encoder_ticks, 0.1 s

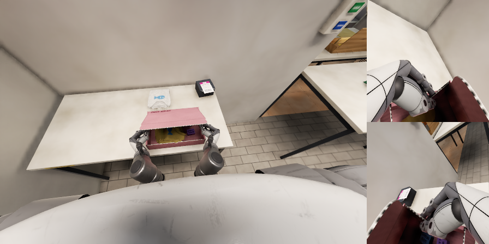R joints -21 16 -45 122 -60 -62 161, 429 -155 148, 87 39 -31, 30 -91 -29, 2, tips 16 37 135, 25 56 136, 7 56 135, -11 55 130. L joints -21 16 -45 122 -58 -61 159, 436 147 148, 85 -42 -32, -33 -90 30, 3, tips 17 -38 134, 25 -57 135, 6 -57 137, -12 -52 130. Torso joints 840. Base. Camera 118 -9 723, 51 -7 -86, -13 -99 0
1805,2235,1539,3439,1365,1340,3879,2,16,37,135,25,56,136,7,56,135,-11,55,130,1813,2228,1542,3438,1385,1356,3854,3,17,-38,134,25,-57,135,6,-57,137,-12,-52,130,840,0,0,2048

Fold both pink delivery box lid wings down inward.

1802,2237,1539,3435,1367,1352,3883,0,14,50,131,23,47,133,6,50,131,-11,55,130,1812,2234,1543,3434,1389,1369,3855,0,15,-51,131,24,-52,133,6,-46,131,-12,-51,130,841,0,0,2048
